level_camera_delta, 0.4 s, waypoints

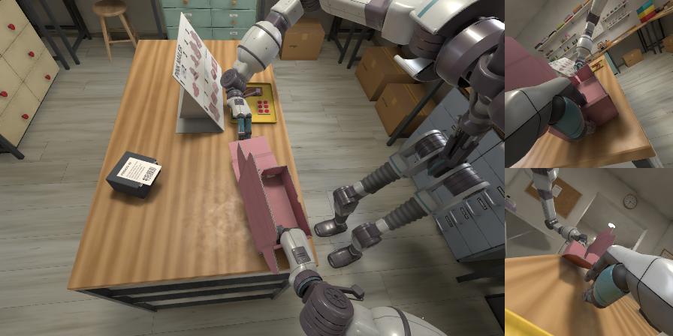R 15 721 613, 9 74 -66, 10 -67 -74, 15, tips 22 45 153, 31 88 160, 6 73 154. L 143 717 220, -11 94 34, 28 35 -89, 4, tips 22 -46 153, 30 -70 154, 6 -70 153. Base. Camera 1574, 5 83 56, 100 -6 0

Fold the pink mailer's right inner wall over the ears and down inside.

R505498483500500500501t500500500i500503500m500500500 L500503501500500500496t502483494i499514494m501511494 B500500500
